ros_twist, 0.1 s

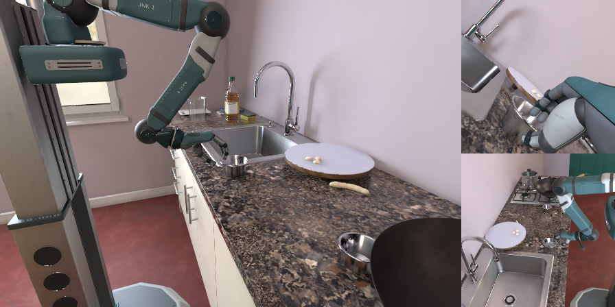R 402 -42 61, 54 -9 -83, 82 -14 55, 26, tips 15 26 124, 21 67 125, 4 67 125. Camera 194 -773 371, 31 88 -36, 94 -33 -1

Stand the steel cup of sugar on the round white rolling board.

twist: {linear: {x: 0.033, y: -0.005, z: -0.056}, angular: {x: 0.01, y: -0.07, z: 0.00}}
gripper: {position: 0.026}
thumb: {thumb_x: 0.000, thumb_y: 0.000, thumb_z: 0.000}
index: {index_x: 0.000, index_y: 0.000, index_z: 0.000}
middle: {middle_x: 0.000, middle_y: 0.000, middle_z: 0.000}
